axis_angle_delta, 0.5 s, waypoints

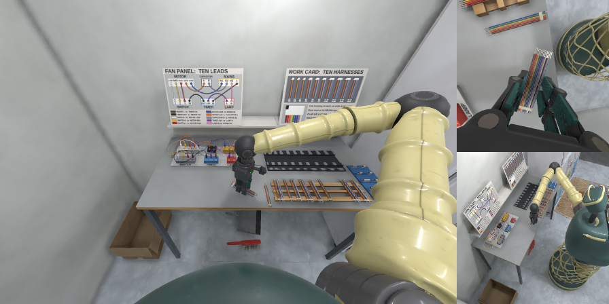R 516 -223 71, -1 -1 -100, -66 75 -1, 29. Base. Head -18 40. Camera 131 -27 638, 73 -24 -64, -31 -95 0

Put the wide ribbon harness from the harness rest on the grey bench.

position: 4.1 15.4 -0.5; rotation: 0.04 0.00 1.00 21.4; gripper: 2.0
base: 0.0 0.0 0.0
